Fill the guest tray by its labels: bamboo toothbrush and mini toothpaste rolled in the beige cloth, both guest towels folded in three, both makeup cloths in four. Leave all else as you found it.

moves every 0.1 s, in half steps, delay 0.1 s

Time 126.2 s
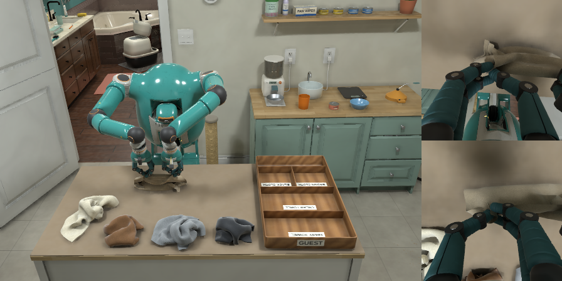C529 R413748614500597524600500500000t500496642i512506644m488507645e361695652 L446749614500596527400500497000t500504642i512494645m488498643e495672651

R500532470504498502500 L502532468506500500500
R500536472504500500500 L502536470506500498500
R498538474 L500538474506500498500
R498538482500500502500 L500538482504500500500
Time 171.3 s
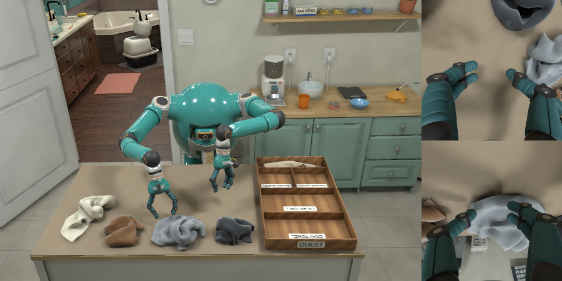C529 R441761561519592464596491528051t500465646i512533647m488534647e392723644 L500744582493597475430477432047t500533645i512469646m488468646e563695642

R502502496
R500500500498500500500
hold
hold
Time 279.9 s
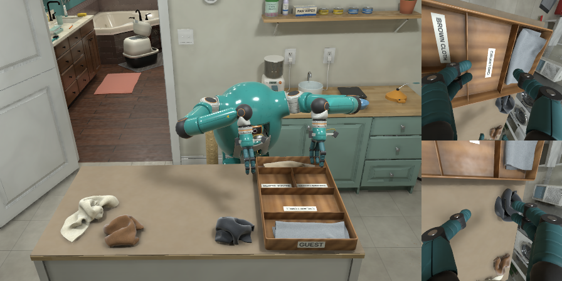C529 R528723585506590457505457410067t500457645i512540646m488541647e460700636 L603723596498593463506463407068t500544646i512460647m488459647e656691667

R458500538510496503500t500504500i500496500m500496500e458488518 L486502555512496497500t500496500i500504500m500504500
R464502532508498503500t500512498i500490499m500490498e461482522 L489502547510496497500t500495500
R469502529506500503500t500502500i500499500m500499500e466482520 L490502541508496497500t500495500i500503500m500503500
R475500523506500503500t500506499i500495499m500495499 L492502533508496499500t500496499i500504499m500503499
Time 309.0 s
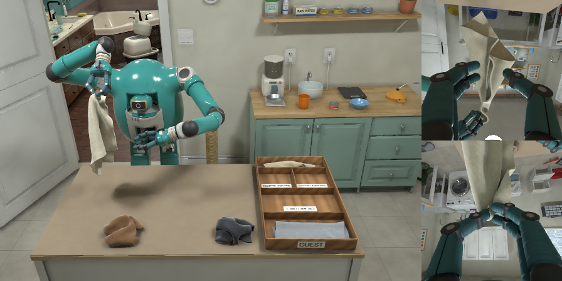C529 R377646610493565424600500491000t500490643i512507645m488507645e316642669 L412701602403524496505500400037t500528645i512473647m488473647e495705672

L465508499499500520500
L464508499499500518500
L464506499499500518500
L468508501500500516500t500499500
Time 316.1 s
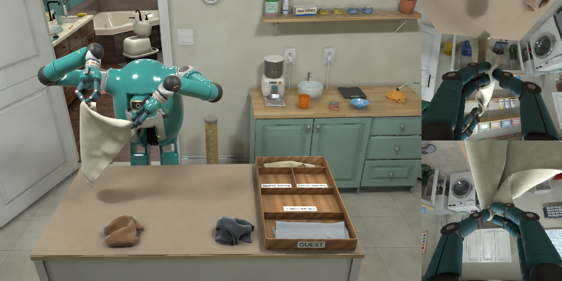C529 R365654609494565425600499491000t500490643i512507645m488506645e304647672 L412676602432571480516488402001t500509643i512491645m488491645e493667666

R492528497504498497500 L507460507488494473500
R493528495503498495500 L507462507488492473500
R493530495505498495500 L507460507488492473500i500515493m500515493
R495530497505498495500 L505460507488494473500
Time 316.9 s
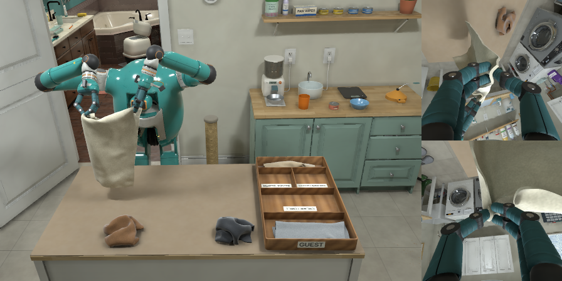C529 R363667607499570429600494493000t500490643i512507645m488506645e299654673 L415660604465585462516465408001t500509644i512491645m488492645e486649668

R514540496507498495500 L491466507486498474500
R521546495507498493500 L487464508486498474500
R527550494505496493500 L483464508486496474500
R531550493505496493500 L481466509486498476500
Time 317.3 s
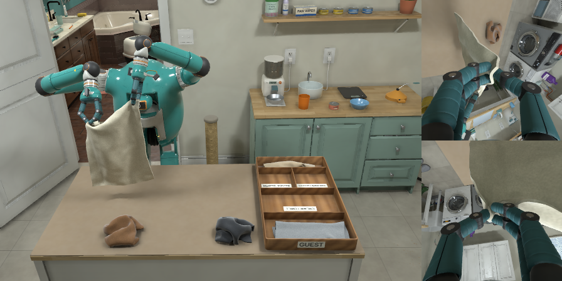C529 R367677606504574432599489494000t500490643i512507645m488506645e299659671 L414653606482586452510453412001t500509644i512492645m488492645e479640669

R531546493507498493500 L481470509487498478500
R529542494507498493500 L485474508489498479500
R524534497503498493500 L487478506492498483500
R516526498503498495500i500486493 L490484503494498489500
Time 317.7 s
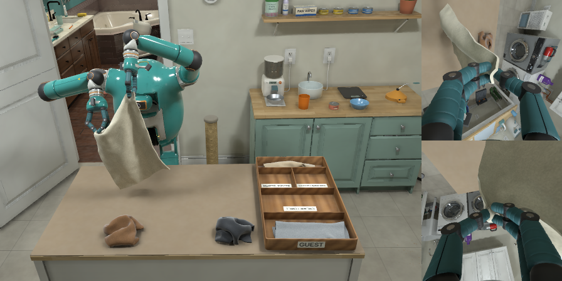C529 R374687605510576436599484496000t500490643i512507645m488506645e302665668 L410646607499583444502444417001t500509644i512492645m488492645e469632671

R510514499 L494492503495500495500
hold
hold
hold
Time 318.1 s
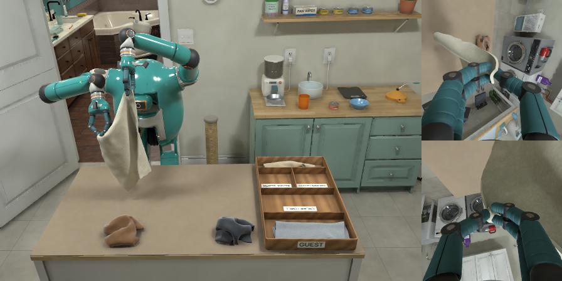C529 R375689605511577437599483497000t500490643i512507645m488506645e302666667 L409645608501582442501442418001t500509644i512492645m488492645e468631672

hold
hold
hold
Rt500517491i500486494m500486494
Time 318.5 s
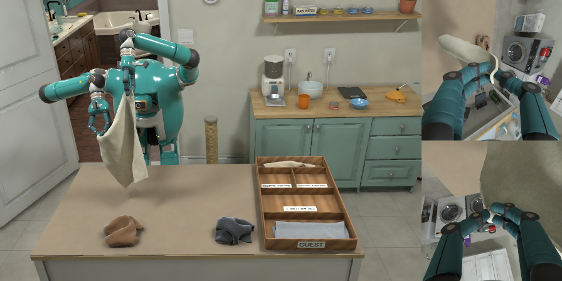C529 R375689605511577437599483497000t500490643i512507645m488506645e302666667 L409645608501582442501442418001t500509644i512492645m488492645e468631672

Rt500511496i500492497m500492497
Rt500498501i500505501m500505501
Rt500486503i500515502m500516502
Rt500484502i500517501m500518501
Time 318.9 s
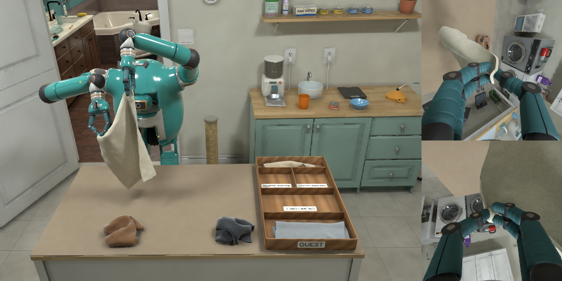C529 R375689605511577437599483496008t500487644i512512646m488511646e302666667 L409645608501582442501442418001t500509644i512492645m488492645e468631672

Rt500486502m500516501
Rt500495500i500506500m500506500
Ri500501500m500501500
Rt500495500i500505500m500505500
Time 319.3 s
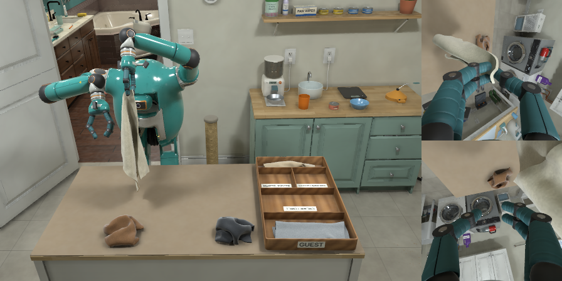C529 R375689605511577437599483496033t500475646i512524647m488525647e302666667 L409645608500582442501442418001t500509644i512492645m488492645e468631672

Rt500492500i500508500m500508500
hold
hold
hold
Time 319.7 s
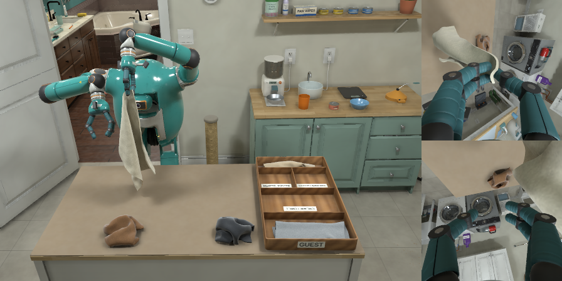C529 R375689605511577437599483496047t500467646i512531647m488532647e302666667 L409645608500582442501442418001t500509644i512492645m488492645e468631672

hold
Rt500494500i500506500m500505500
hold
hold
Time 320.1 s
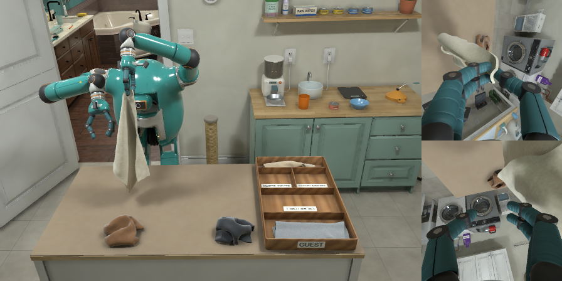C529 R375689605511577437599483496053t500465646i512534647m488534647e302666667 L409645608500582442501442418001t500509644i512492645m488492645e468631672

Rt500498500i500502500
hold
R498500502500502498500e495494505
R494498503501502496500
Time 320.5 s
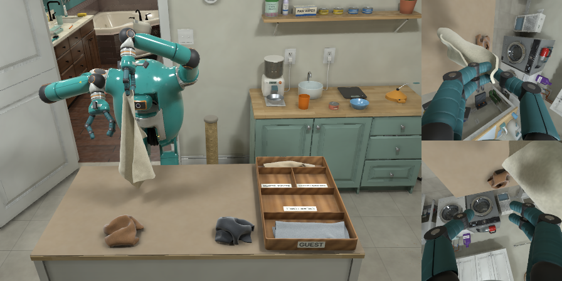C529 R375689605511577437598483496059t500462646i512537647m488537647e302666668 L409645608500582442501442418001t500509644i512492645m488492645e468631672

R489494506503504490500
R483496508504508485500
R478494513505510481500
R476490516507512477500
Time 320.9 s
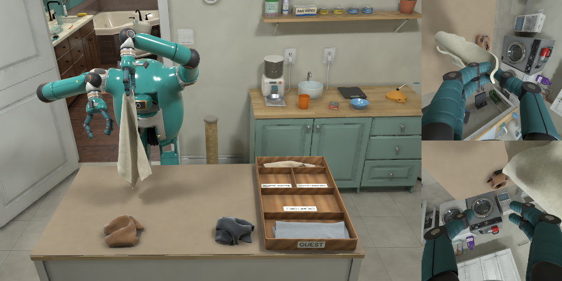C529 R372688607516577438596473490059t500461646i512537647m488537647e297667671 L409645607500582442501442418001t500509644i512492645m488492645e468631672

R472492516508514473500
R470492516508514471500
R468492515508516471500
R470490514510516468500
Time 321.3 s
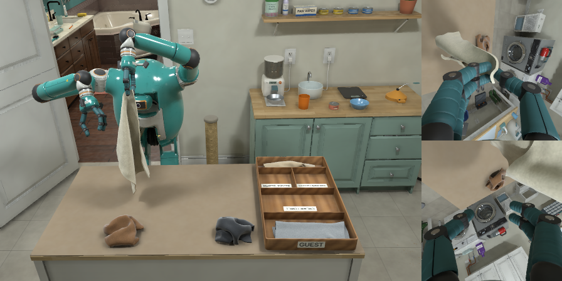C529 R366686610524576440587456479059t500461646i512537647m488537647e291669675 L409645608500582442501442418001t500509644i512492645m488492645e468631672

R472492514510516468500
R474494514510516468500
R477496511510516470500
R483496507508516473500
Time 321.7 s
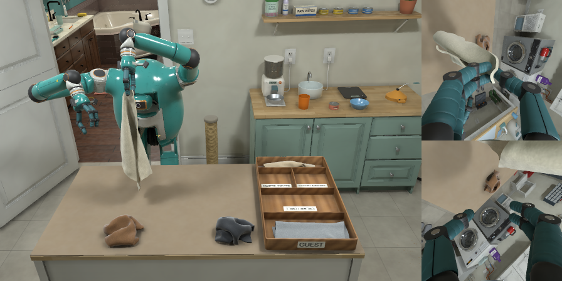C529 R360684613536573442569437464059t500461646i512537647m488537647e281672684 L409645608500582442501442418001t500509644i512492645m488492645e468631672

R488498504510514474500
R490500501513510476500
R490502499515510480500
R492504499517510479500
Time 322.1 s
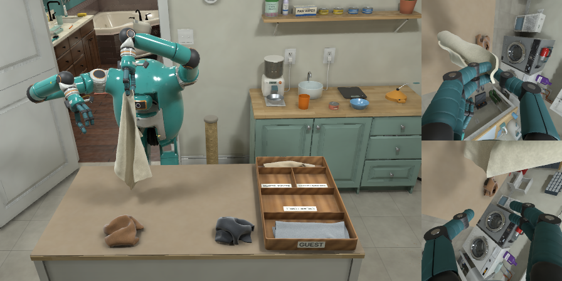C529 R358684614543571444554430453059t500461646i512537647m488537647e278673687 L409645608500582442501442418001t500509644i512492645m488492645e468631672

R494506499519508477500
R494506499519510477500t500501500i500499500m500499500
R494506499521510477500e493504507
R494508501521510477500t500502500
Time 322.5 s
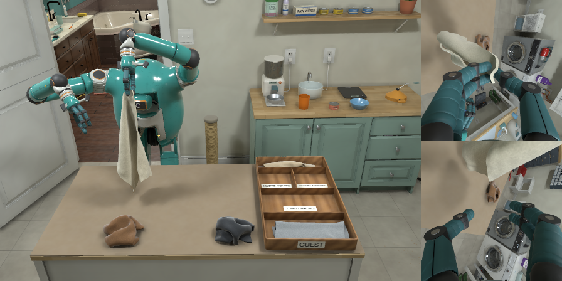C529 R357685614551571451538430440058t500462646i512537647m488537647e277676688 L409645608500582442501442418001t500509644i512492645m488492645e468631672

R494510501521510477500t500501500
R494510499519510477500t500502500i500499500m500499500
R494512499521510477500t500505499i500496499m500496499
R494512501521510477500t500501500i500499500m500499500
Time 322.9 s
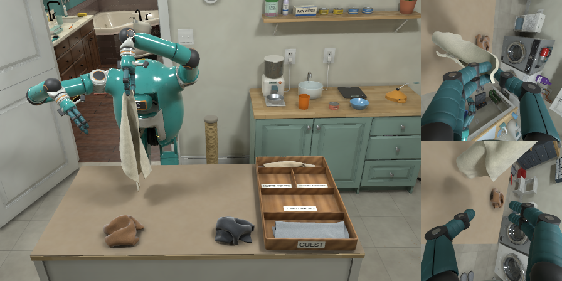C529 R355687614561567459519437425054t500464646i512536646m488535646e275679690 L409645608500582442501442418001t500509644i512492645m488492645e468631672

R494512501521510477500t500504499i500497500m500497500
R494514499521512475500t500500501i500499500m500499500
R496516499519512475500t500501500m500499500
R496516499519510477500
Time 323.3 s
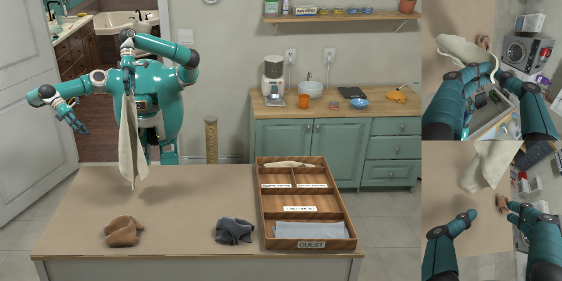C529 R354690614569562463503446416050t500466645i512534646m488533646e274682692 L409645608500582442501442418001t500509644i512492645m488492645e468631672

R496514501519508477500i500499500m500499500
R496514501519508479500t500501500
R496514501519510479500t500505499i500497500m500497500
R496514501519510479500t500501500i500500501m500500501
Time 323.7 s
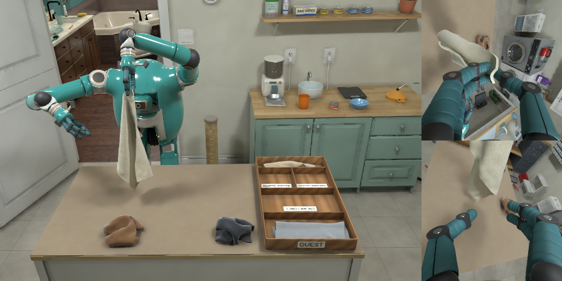C529 R354693614576555466489460409049t500467645i512533646m488533646e273686694 L409645608500582442501442418001t500509644i512492645m488492645e468631672

R494516501517510479500t500505499i500496500m500496500
R496514501515508480500t500499500i500500501m500500501
R496512501516508482500t500503500i500497500m500497500
R498512500516508482500t500499501i500499500m500499500
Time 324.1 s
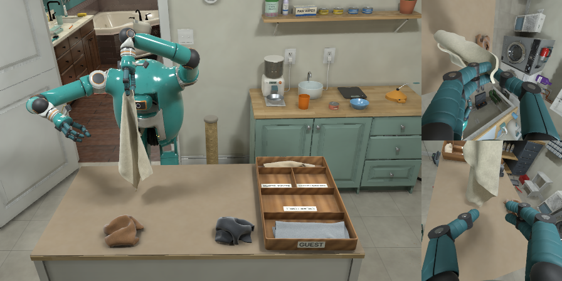C529 R353696614582547468477475406044t500470645i512531647m488531647e272691696 L409645608500582442501442418001t500509644i512492645m488492645e468631672

R498512500514506484500t500503500i500496499m500496499
R498512498514506486500t500500501i500498500m500498500
R498510498512506486500m500499500
R498510500510506486500
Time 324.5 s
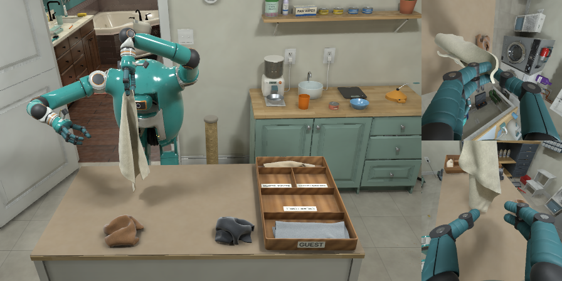C529 R352698614586540468469490405041t500471646i512528647m488528647e272695698 L409645608500582442501442418001t500509644i512492645m488492645e468631672

R498510500508506489500
R498508500509504491500
R498506502507504493500
R500504502505502493500
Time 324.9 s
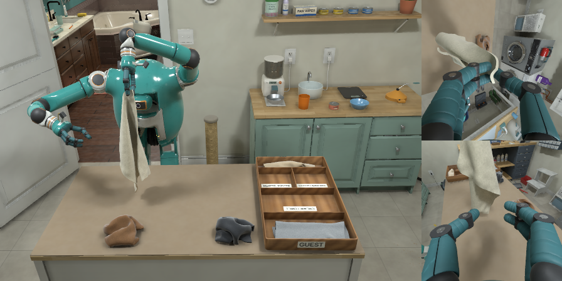C529 R352700614588535467466498406041t500471646i512528647m488528647e271698700 L409645608500582442501442418001t500509644i512492645m488492645e468631672

R500502500
hold
hold
hold
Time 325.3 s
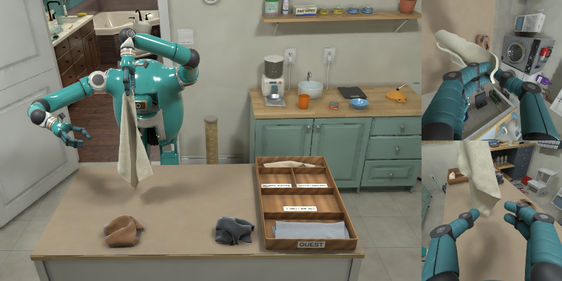C529 R352700614588534467465500406041t500471646i512528647m488528647e271699700 L409645608500582442501442418001t500509644i512492645m488492645e468631672

hold
hold
hold
hold
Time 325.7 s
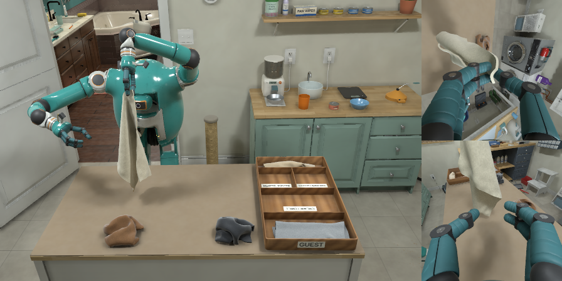C529 R352700614588534467465500406041t500471646i512528647m488528647e271699700 L409645608500582442501442418001t500509644i512492645m488492645e468631672

hold
hold
hold
hold
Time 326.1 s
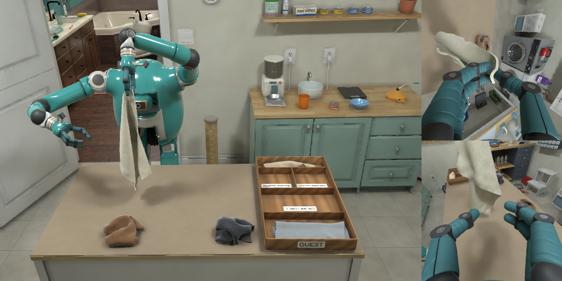C529 R352700614588534467465500406041t500471646i512528647m488528647e271699700 L409645608500582442501442418001t500509644i512492645m488492645e468631672

hold
hold
hold
hold
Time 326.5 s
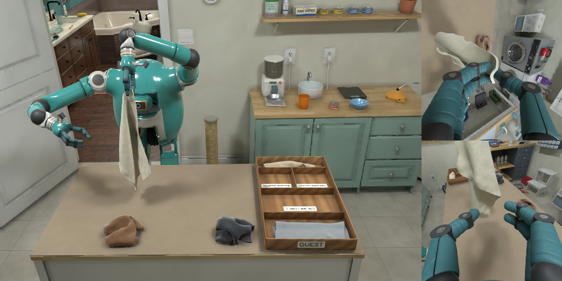C529 R352700614588534467465500406041t500471646i512528647m488528647e271699700 L409645608500582442501442418001t500509644i512492645m488492645e468631672

hold
hold
hold
hold
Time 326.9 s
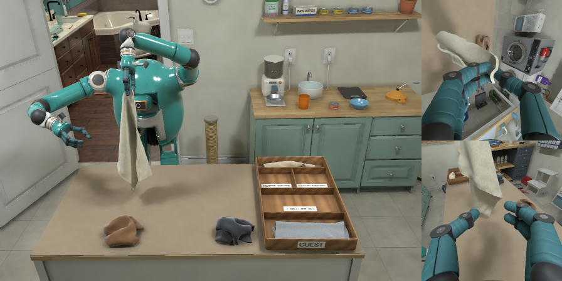C529 R352700614588534467465500406041t500471646i512528647m488528647e271699700 L409645608500582442501442418001t500509644i512492645m488492645e468631672

hold
hold
hold
hold
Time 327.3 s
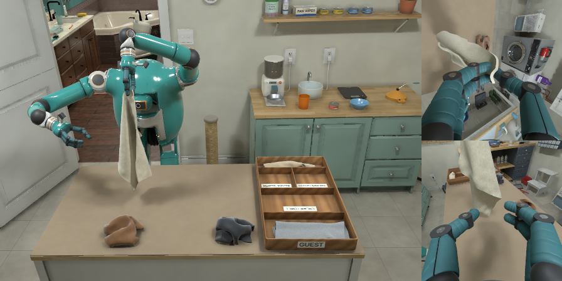C529 R352700614588534467465500406041t500471646i512528647m488528647e271699700 L409645608500582442501442418001t500509644i512492645m488492645e468631672

hold
hold
hold
hold
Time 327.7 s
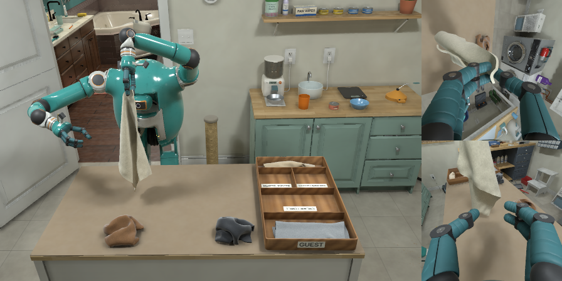C529 R352700614588534467465500406041t500471646i512528647m488528647e271699700 L409645608500582442501442418001t500509644i512492645m488492645e468631672

hold
hold
hold
hold
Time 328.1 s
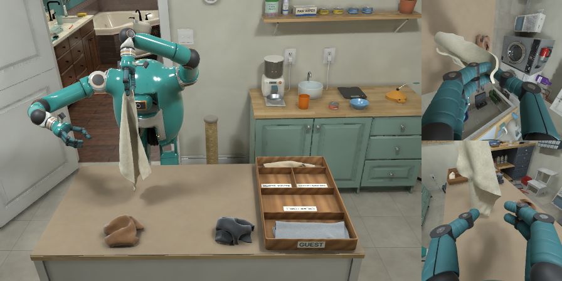C529 R352700614588534467465500406041t500471646i512528647m488528647e271699700 L409645608500582442501442418001t500509644i512492645m488492645e468631672

hold
hold
hold
hold
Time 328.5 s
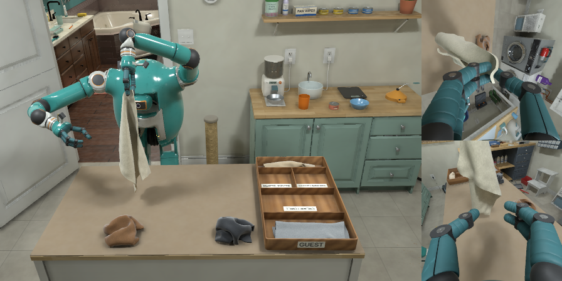C529 R352700614588534467465500406041t500471646i512528647m488528647e271699700 L409645608500582442501442418001t500509644i512492645m488492645e468631672

hold
hold
hold
hold
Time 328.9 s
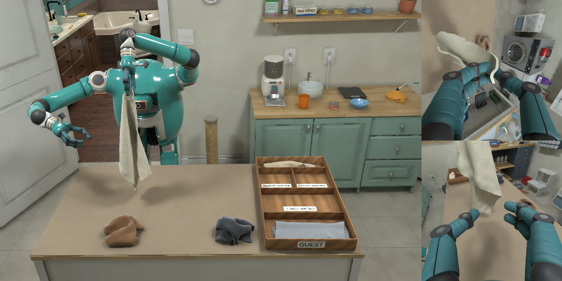C529 R352700614588534467465500406041t500471646i512528647m488528647e271699700 L409645608500582442501442418001t500509644i512492645m488492645e468631672

hold
hold
hold
hold
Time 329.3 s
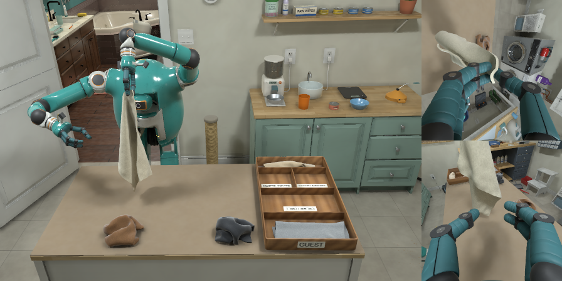C529 R352700614588534467465500406041t500471646i512528647m488528647e271699700 L409645608500582442501442418001t500509644i512492645m488492645e468631672

hold
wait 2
R502498502500502500500 L500500500500496502500
R505498505500504500500e493488507 L500500500501492506500
R507498507500506500500 L498498500501488508500
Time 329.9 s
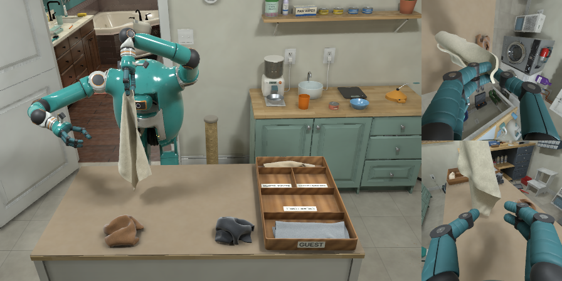C529 R352700615588534466464500407041t500471646i512528647m488528647e271698701 L409645608501582442503442418001t500509644i512492645m488492645e468631672

R507496507500506500500 L498498500499486508500
R509498507500508500500 L498500500499484510500
R509498507500508500500 L498500500500484512500
R509498509500508500500 L498500502500482512500
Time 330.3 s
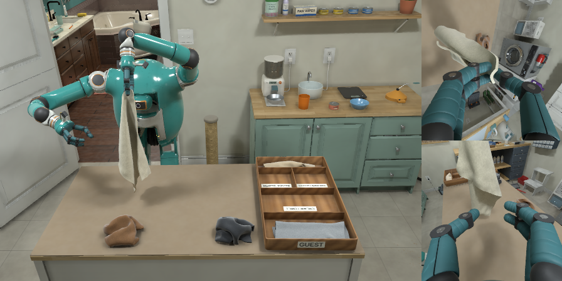C529 R354700616586534462459500409041t500471646i512528647m488528647e269695703 L409645608501582443516443419000t500509644i512492645m488492645e467631672

R512496510500508498500 L498500502500480512500
R512496510500510498500 L498500500500480512500
R514496510500510500500 L498500500500478514500
R514494510500510500500 L498498502500476514500
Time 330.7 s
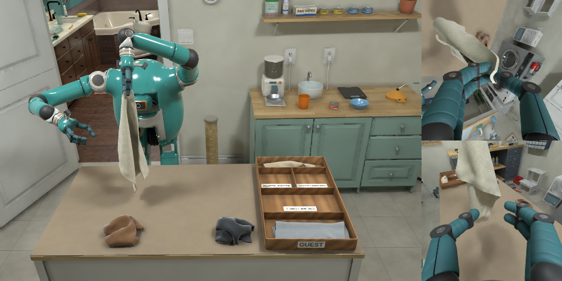C529 R356699618583533456453500412041t500471646i512528647m488528647e267692706 L409645608502582443534445423000t500509644i512492645m488492645e467631671

R514494510498510500500 L498498502500476514500
R514496512498510500500 L498500500500476516500
R516496512500512498500 L498500500500476516500
R516496510500512498500 L498500500500476516500
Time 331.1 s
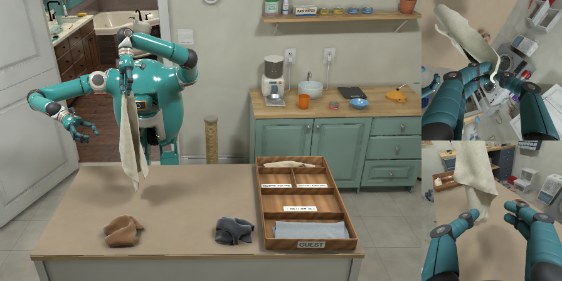C529 R359698620579533449446499416041t500471646i512528647m488528647e265685707 L408645608503582443554451431000t500509644i512492644m488492645e465631671

R516496512500510500500 L498498500498474516500m500514494
R514496512500510500500 L500500500498474516500
R516494512500512500500 L498500502500476516500
R516496514500512500500e500476500 L498500502500476516500
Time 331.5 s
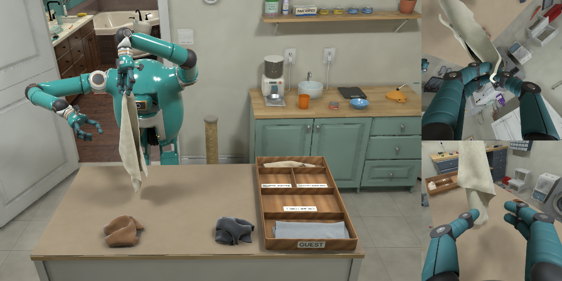C529 R362697622576532443440500420041t500471646i512528647m488528647e265680708 L408645608504582443569457442000t500509644i512492644m488492645e465631671

R516496514500510498500e502490498 L498500502500476516500
R514496512500510498500e500508498 L498500500500476514500
R514496510500510500500e501520494 L498500500500478514500
R512496510500510500500 L498498502500478514500
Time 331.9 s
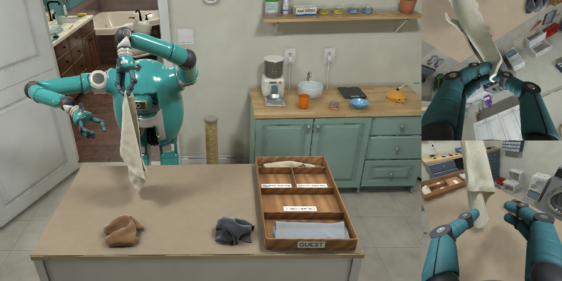C529 R366696625570532436433500426041t500471646i512528647m488528647e265679707 L408645608504583444585468458000t500509644i512493644m488493645e464632671

R511496508500510498500 L498500502500478514500
R511494508500510498500 L498500500500480512500
R511496508500508500500 L498500500500482512500
R509498509500508500500 L498498500499482510500
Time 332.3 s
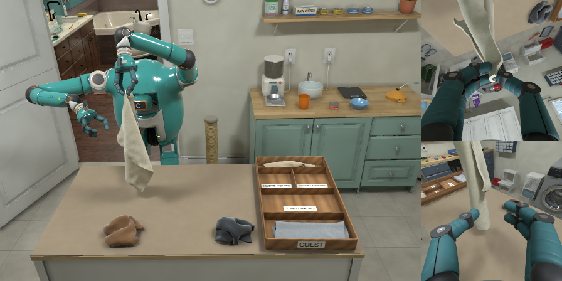C529 R368695627566531432428500430041t500471646i512528647m488528647e266684706 L407645609504583445592476471000t500509644i512493644m488493645e463632671

R509498509500508500500 L500500502499484510500
R509498507500506500500 L500500502499488508500e503490506
R509496505500504500500 L500500500501488508500
R507498503500504500500 L500498500501490506500
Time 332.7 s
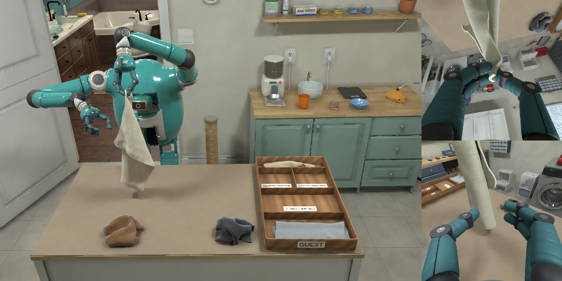C529 R370694628562531428424500435041t500471646i512528647m488528647e267688703 L407645609505584445597483482000t500508644i512493644m488493645e463631671

R505500503500504500500 L498502500501494504500
L500500500500496502500
hold
hold
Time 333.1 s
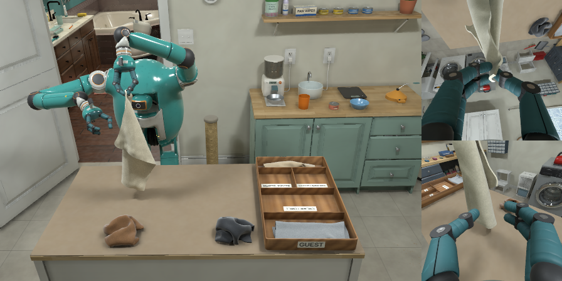C529 R371694629560531427423500436041t500471646i512528647m488528647e268689702 L407645609505584446598486487000t500508644i512493644m488493645e463631672

hold
hold
hold
hold
